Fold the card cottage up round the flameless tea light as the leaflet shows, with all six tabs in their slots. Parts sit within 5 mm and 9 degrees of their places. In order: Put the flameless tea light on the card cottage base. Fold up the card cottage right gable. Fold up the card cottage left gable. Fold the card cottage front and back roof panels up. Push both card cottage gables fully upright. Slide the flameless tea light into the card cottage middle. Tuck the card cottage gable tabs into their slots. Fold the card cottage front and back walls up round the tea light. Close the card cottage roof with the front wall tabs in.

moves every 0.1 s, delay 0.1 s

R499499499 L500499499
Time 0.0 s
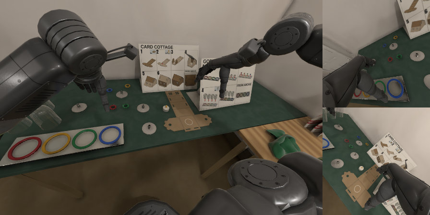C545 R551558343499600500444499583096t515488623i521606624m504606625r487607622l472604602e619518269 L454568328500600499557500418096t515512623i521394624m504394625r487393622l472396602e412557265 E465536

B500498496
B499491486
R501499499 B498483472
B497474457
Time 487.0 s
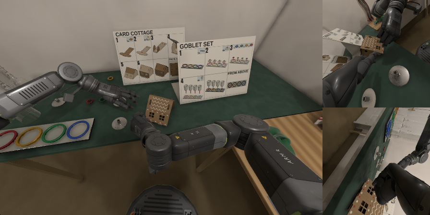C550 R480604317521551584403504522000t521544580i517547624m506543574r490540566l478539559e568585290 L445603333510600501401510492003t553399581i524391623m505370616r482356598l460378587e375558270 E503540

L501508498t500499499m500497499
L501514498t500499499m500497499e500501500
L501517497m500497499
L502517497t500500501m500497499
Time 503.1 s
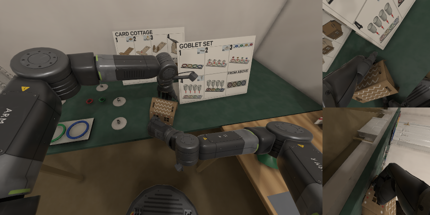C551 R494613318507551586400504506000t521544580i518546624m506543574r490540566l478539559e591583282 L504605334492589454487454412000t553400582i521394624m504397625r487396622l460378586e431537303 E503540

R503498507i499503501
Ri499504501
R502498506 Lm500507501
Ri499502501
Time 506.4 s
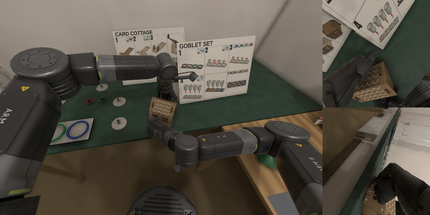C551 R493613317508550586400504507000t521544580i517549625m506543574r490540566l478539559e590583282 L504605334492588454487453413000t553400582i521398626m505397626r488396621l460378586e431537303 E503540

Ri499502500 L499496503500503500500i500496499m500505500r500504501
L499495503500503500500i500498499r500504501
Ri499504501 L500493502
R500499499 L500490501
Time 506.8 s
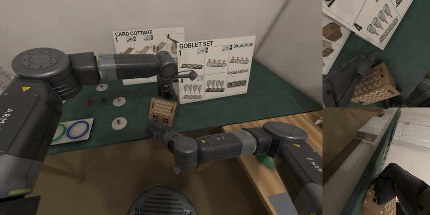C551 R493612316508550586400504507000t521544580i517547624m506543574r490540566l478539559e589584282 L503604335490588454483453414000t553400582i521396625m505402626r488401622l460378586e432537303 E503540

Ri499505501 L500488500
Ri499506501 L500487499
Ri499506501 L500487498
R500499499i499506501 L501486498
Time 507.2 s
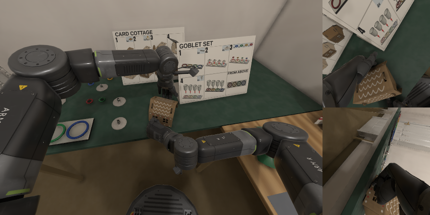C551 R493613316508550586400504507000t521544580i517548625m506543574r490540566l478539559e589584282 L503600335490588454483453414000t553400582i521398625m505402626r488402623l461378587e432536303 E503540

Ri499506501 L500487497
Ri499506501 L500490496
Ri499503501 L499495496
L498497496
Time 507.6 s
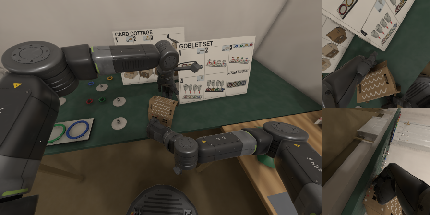C551 R493613316508550586400504507000t521544580i517550625m506543574r490540566l478539559e589584282 L503596334490588454483453414000t553400582i521398625m505402626r488402623l461378587e432534303 E503540

L498499496
Ri500500499
Ri500499499
Ri500500499
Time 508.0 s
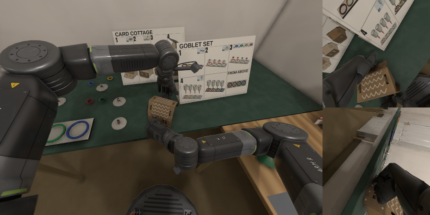C551 R493613316508550586400504507000t521544580i517551625m506543574r490540566l478539559e589584282 L503596334490588454483453414000t553400582i521398625m505402626r488402622l461378587e431533303 E503540

Ri500498500
hold
hold
L500501499
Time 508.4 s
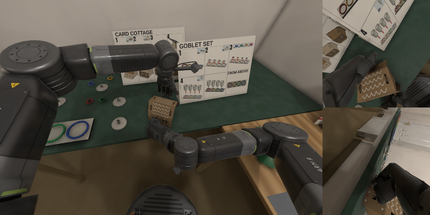C551 R493613316508550586400504507000t521544580i517550625m506543574r490540566l478539559e589584282 L503596334489588454483453414000t553400582i521398625m505402626r488402622l461378587e431533303 E503540

Ri500498499 L500502500
L501504501
Ri500498499 L500504501
Ri500498499 L500505501
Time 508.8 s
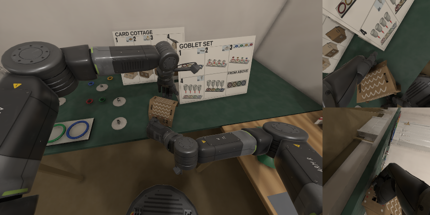C551 R493612316508550586400504507000t521544580i517548624m506543574r490540566l478539559e589584282 L503597334490588454483453414000t553400582i521398625m505402626r488402622l461378587e431534303 E503540

Ri500499500 L499504501
L499505500e501500500
Ri500499500 L499505500
Ri500501500 L500505500
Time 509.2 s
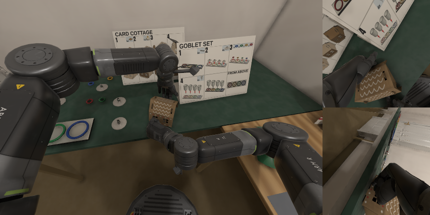C551 R493612316508550586400504507000t521544580i517547624m506543574r490540566l478539559e589584282 L503600335490588454483453414000t553400582i521398625m505402626r488402622l461378587e432535303 E503540

L500505500
L500504499
L500504499
L499505499
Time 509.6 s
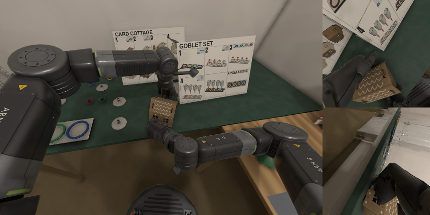C551 R493612316508550586400504507000t521544580i518546624m506543574r490540566l478539559e589584282 L503602335490588454483453414000t553400582i521398625m505402626r488402622l461378587e432536303 E503540

L499505499
Ri499503501 L499504498
L500503498
L500503499
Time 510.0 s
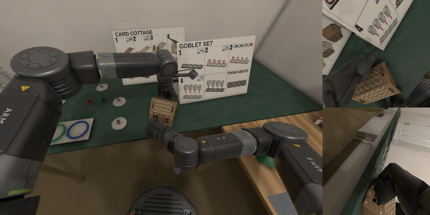C551 R493612316508550586400504507000t521544580i517546624m506543574r490540566l478539559e589584282 L503604335489588454483453414000t553400582i521398625m505402626r488401622l461378587e432537303 E503540

Ri499504501
hold
R499499500500501500500
Ri499504501
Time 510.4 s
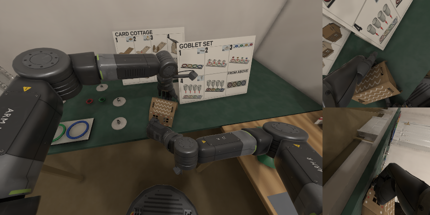C551 R493612316508550586400504507000t521544580i517547624m506543574r490540566l478539559e589584282 L503605335489588454483453414000t553400582i521398625m505402626r488401622l461378587e432537303 E503540

R498498500500502500500i499505501
R498497500500502500500
R498496499500502500500i499505502
R499496499i499506502
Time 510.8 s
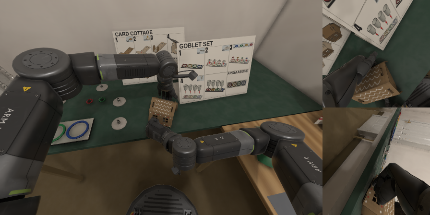C551 R493612316510551586401504510000t521544580i517547624m506543574r490540566l478539559e588584283 L503605335489588454483453414000t553400582i521398625m505402626r488401622l461378587e432537303 E503540

R498495497500501500500i499504501
R498494495
R498495494i499502500
R498496494i500497499
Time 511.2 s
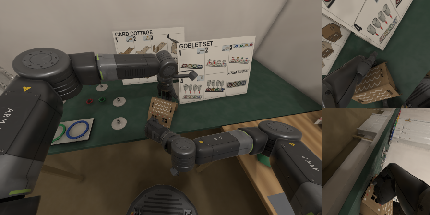C551 R492610314511551586401504511000t521544580i516552626m506543574r490540566l478539559e586584283 L503605335489588454483453414000t553400582i521398625m505402626r488401622l461378587e432537303 E503540

R498497493i501494498
R498497492i500498500
R498498493i500498500
R499499494i500499500
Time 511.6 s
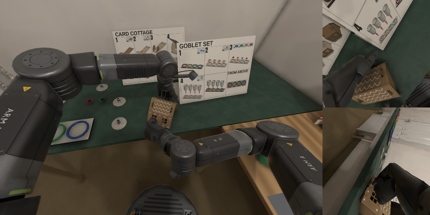C551 R491610312511551585401504511000t521544580i517550625m506543574r490540566l478539559e585585284 L503605335490588454483453414000t553400582i521397625m505403626r488402623l461378587e432537303 E503540

R499499495
R499499495
hold
Ri500501500
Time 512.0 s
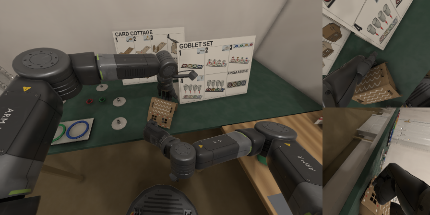C551 R491610311511551585401504511000t521544580i517547624m506543574r490540566l478539559e585585284 L503605335490588454483453414000t553400582i521397625m505403626r488402623l461378587e432537303 E503540

hold
Ri500501500
hold
Ri500502501
L500499501500501500500
L500499502500503500500
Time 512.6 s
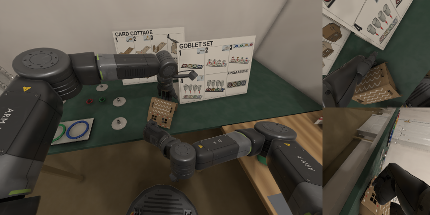C551 R491610311511551585401504511000t521544580i518546624m506543574r490540566l478539559e584586284 L503605335490588454483453414000t553400582i521397625m505403626r488402623l461378587e432537303 E503540

L500498503500504500500
L500498502500505500500
L500498501501505500500
L500496500501505500500
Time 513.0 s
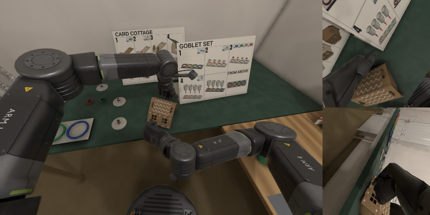C551 R491610311511551585401504511000t521544580i518548625m506543574r490540566l478539559e584586284 L503604336487588454479452415000t553400582i521397625m505403626r488402623l461378587e433538304 E503540

L500491500502504499500
L499487500502504499500
L497485499502504499500
L497486497502504499500
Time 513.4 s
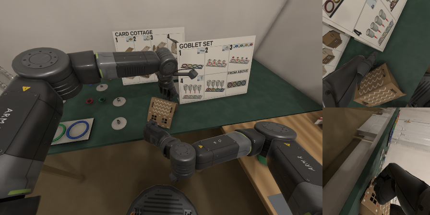C551 R491610311511551585401504511000t521544580i518548625m506543574r490540566l478539559e584586284 L503601337485589457473455415000t553400582i521397625m505403626r488402623l461378587e431536303 E503540

L497488496502504499500
L497491495502504500500
L497494495501503500500
L498496495
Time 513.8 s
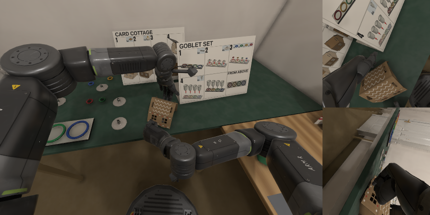C551 R491610311511551585401504511000t521544580i518548625m506543574r490540566l478539559e584586284 L502598336484590460468457416000t553400582i521397625m505403626r488402623l461378587e429535303 E503540

hold
hold
hold
R499500502
R498501504500501500500 L500499498
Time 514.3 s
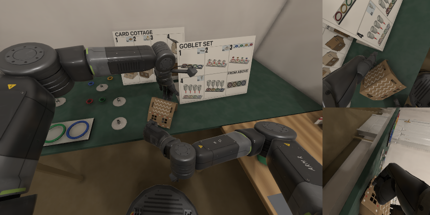C551 R491610311511551585401504511000t521544580i518548625m506543574r490540566l478539559e584586284 L502597335483590460467457416000t553400582i521397625m505403626r488402623l461378587e429534302 E503540

R498501506
R499502506500501500500
R500502506501501500500 L499499498
R501503505
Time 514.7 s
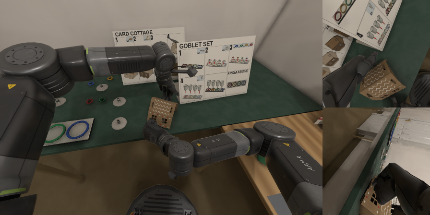C551 R491610313512551585401504512000t521544580i518548625m506543574r490540566l478539559e584586284 L502597335483590460467457416000t553400582i521396625m505403626r488402623l461378587e429534302 E503540

R501503504
R502503504
R502503504i499500500e503496500 L500499499
R503503505
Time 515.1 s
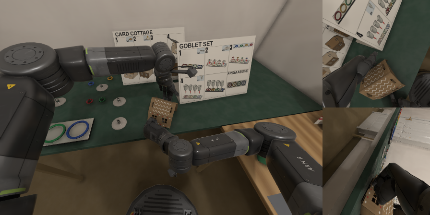C551 R491612315513550586401504513000t521544580i518548625m506543574r490540566l478539559e585586283 L502597335483590460467457416000t553400582i521396625m505403626r488402623l461378587e428534302 E503540

R503502506
R503502505 L500500498
R502501504
R501500503 L499500497
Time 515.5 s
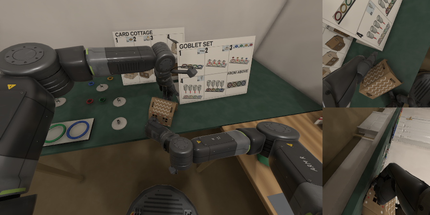C550 R492613317513550586401504512000t521544580i517548625m506543574r490540566l478539559e586585283 L502597335483590461467457416000t553400582i521396625m505401626r488402623l461378587e428534302 E503540

R501499503 L499500497
R501498503 L498500497
R502498504 L499501496
R502497505 L499501496
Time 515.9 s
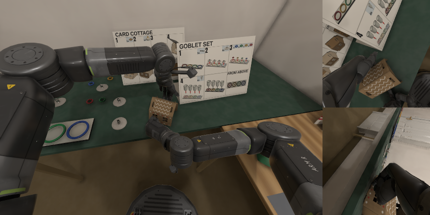C550 R492613318513550585401504512000t521544580i517548625m506543574r490540566l478539559e586585283 L502597334483591461467457416000t553400582i521396625m505400625r488401622l461378587e428534302 E503540

R502497506 L499502495
R503497506 L498502495m500506501
R503498506
R503499506 L497503495i500498499
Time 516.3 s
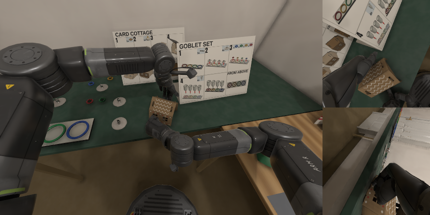C550 R492613319512551585401504512000t521544580i517548625m506543574r490540566l478539559e587584283 L501597334484591462467458415000t553399582i521396625m505397625r487398622l460377586e427534302 E503540

Li500497499m500506501r500505501
Li500496499r500506501
hold
Li500499500
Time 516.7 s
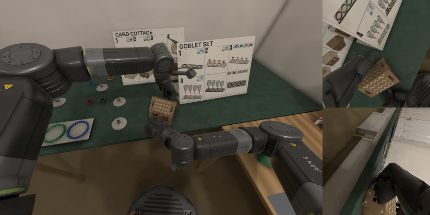C550 R493613319512551585401504512000t521544580i517548624m506543574r490540566l478539559e587584283 L501597334484591462467459415000t553399582i521393624m505396625r487398622l460377585e427534302 E503540

Li500501500
R503498505 Lm500506501
R503497506
Ri500501500 Li500503501
R503497506
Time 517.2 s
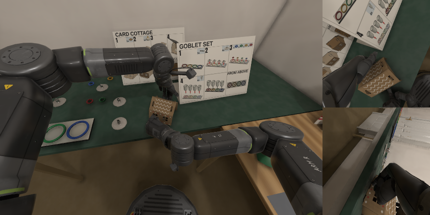C550 R493613319512551585401504512000t521544580i517548625m506543574r490540566l478539559e587584283 L501597334484591462467459415000t553399582i521394624m505396624r487397621l460377585e427534302 E503540

R503497506 L499503494
Ri499501500 Li500503501e502498500
R503497506
R503497506
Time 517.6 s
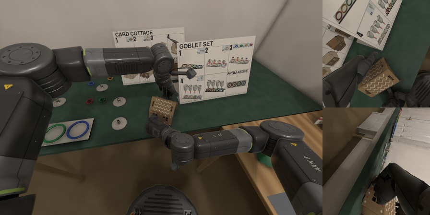C550 R493612320512551585401504512000t521544580i517546624m506543574r490540566l478539559e587583283 L501597334484591462467459415000t553399582i521395624m505396624r487397621l460377585e427533302 E503540

R503496506
R504496507
R504496506
R504496506
